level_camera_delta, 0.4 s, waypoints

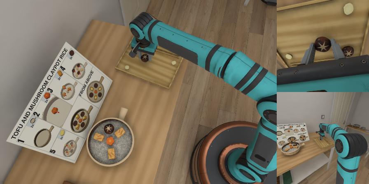R -35 849 560, 0 100 0, -93 0 37, 42. Camera 898, -7 91 40, 100 8 0

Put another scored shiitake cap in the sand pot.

R481451449500506500497
